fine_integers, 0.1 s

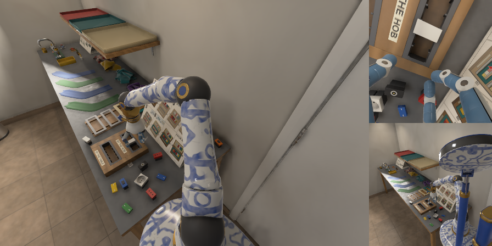R 563 -56 92, 2 0 -100, -10 -99 0, 40, tips 0 -64 146, 9 5 147, -9 4 146. Base. Head -39 45. Camera 4 100 742, 55 -44 -70, -63 -78 0
56251,-5646,9171,31340,-1622,304,3968,0,-6378,14644,862,459,14690,-928,366,14588,0,0,0,-6771,7819

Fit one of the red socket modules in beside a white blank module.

51763,-8339,8837,31252,-3015,136,3955,0,-6359,14647,858,445,14692,-852,341,14607,-4,-7,-2,-6771,7819
